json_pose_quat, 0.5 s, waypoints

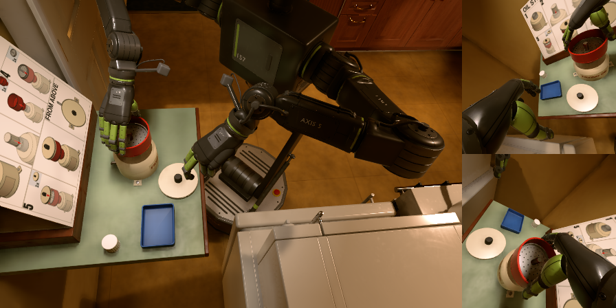R 485 -110 163, 0 0 -100, 86 50 0, 96, tips 15 -12 123, 22 117 119, 4 113 124, -13 107 122, -29 104 102. L 434 135 214, 1 0 -100, -95 32 -1, 83, tips 15 3 124, 24 -96 125, 7 -96 125, -10 -40 66, -22 -39 60. Base. Camera 716 389 879, -44 -30 -85, -66 74 8
{"right": {"position": [0.485, -0.110, 0.163], "rotation": [0.001, -0.498, -0.867, -0.001], "gripper": 0.096, "thumb": [0.015, -0.012, 0.123], "index": [0.022, 0.117, 0.119], "middle": [0.004, 0.113, 0.124], "ring": [-0.013, 0.107, 0.122], "little": [-0.029, 0.104, 0.102]}, "left": {"position": [0.434, 0.135, 0.214], "rotation": [0.006, -0.583, 0.812, -0.002], "gripper": 0.083, "thumb": [0.015, 0.003, 0.124], "index": [0.024, -0.096, 0.125], "middle": [0.007, -0.096, 0.125], "ring": [-0.010, -0.040, 0.066], "little": [-0.022, -0.039, 0.060]}, "base": [0.000, 0.000, 0.000]}

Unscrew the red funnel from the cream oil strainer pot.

{"right": {"position": [0.483, -0.107, 0.160], "rotation": [0.001, -0.745, -0.667, 0.004], "thumb": [0.015, -0.032, 0.110], "index": [0.021, 0.129, 0.107], "middle": [0.004, 0.127, 0.111], "ring": [-0.012, 0.123, 0.111], "little": [-0.030, 0.121, 0.089]}, "left": {"ring": [-0.010, -0.041, 0.066], "little": [-0.021, -0.039, 0.060]}, "base": [0.001, 0.000, 0.000]}
